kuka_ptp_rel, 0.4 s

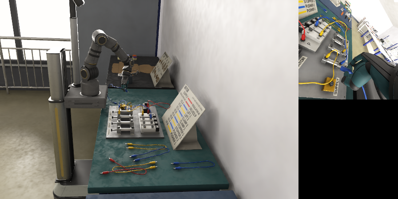R joints 39 14 62 131 143 -77 -20, 312 5 156, 2 -1 -100, -40 -92 0, 1, tips 15 30 90, 16 48 91, 6 38 53. Torso joints 594. Base. Camera 295 -1745 832, 11 92 -39, 99 -9 6

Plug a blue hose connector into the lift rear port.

PTP_REL {A1 7.84, A2 5.03, A3 -3.26, A4 -4.29, A5 -8.23, A6 -2.44, A7 -22.51}
GRIP(0.0)
